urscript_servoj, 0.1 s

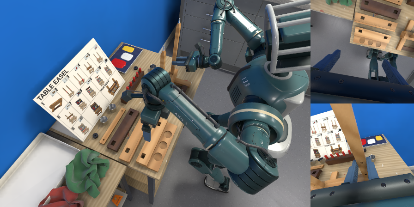R joints 110 30 -118 139 -158 95 -62, 456 -96 161, 94 1 -33, 1 -100 0, 22. L joints -9 127 29 96 129 -100 22, 375 373 318, 0 0 -100, 0 -100 0, 110. Torso joints 254. Base. Camera 248 690 921, 21 -53 -82, -92 -39 1
servoj([1.9158, 0.5176, -2.0542, 2.4300, -2.7520, 1.6559, -1.0865]) # right
rq_move(205) # right
servoj([-0.1583, 2.2199, 0.5070, 1.6727, 2.2508, -1.7537, 0.3904]) # left
rq_move(0) # left
set_torso([0.254])
set_base([0.000, 0.000, 0.0000])

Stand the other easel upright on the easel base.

servoj([1.9015, 0.5131, -2.0619, 2.4253, -2.7646, 1.6563, -1.0776]) # right
rq_move(255) # right
servoj([-0.1590, 2.2199, 0.5070, 1.6718, 2.2508, -1.7538, 0.3897]) # left
